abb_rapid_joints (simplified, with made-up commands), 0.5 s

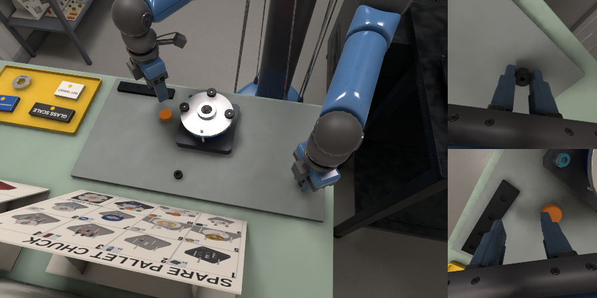R joints 10 3 101 0 -103 28, 446 -279 79, 0 0 -100, 61 79 0, 50. L joints -8 25 64 0 -88 -45, 578 148 41, 0 0 -100, 80 60 0, 23. Torso joints 811. Base. Camera 853 40 659, -44 -14 -89, -29 96 -1
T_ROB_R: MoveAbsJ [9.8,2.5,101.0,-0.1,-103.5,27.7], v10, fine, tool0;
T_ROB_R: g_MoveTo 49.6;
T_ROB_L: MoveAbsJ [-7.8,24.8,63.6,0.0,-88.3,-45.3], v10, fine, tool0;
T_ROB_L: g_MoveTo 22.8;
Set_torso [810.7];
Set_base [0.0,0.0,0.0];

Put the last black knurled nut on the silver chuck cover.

T_ROB_L: MoveAbsJ [-21.5,26.7,68.2,0.2,-94.6,13.3], v300, fine, tool0;
T_ROB_L: g_MoveTo 10.6;
Set_base [-0.1,0.0,0.0];
